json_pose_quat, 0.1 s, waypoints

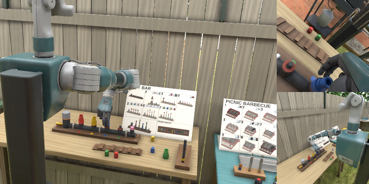R 525 -96 88, 0 1 -100, -100 -9 0, 38, tips 15 20 124, 24 73 125, 7 74 125, -10 40 66, -22 39 59. Base. Camera -869 -568 745, 93 20 -30, 22 -97 5
{"arm": {"position": [0.525, -0.096, 0.088], "rotation": [0.002, -0.738, 0.675, 0.003], "gripper": 0.038, "thumb": [0.015, 0.020, 0.124], "index": [0.024, 0.073, 0.125], "middle": [0.007, 0.074, 0.125], "ring": [-0.010, 0.040, 0.066], "little": [-0.022, 0.039, 0.059]}, "base": [0.000, 0.000, 0.000]}

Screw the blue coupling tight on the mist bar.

{"arm": {"rotation": [0.002, -0.734, 0.679, 0.003], "gripper": 0.028, "thumb": [0.015, 0.025, 0.124], "index": [0.024, 0.068, 0.125], "middle": [0.007, 0.071, 0.125]}}
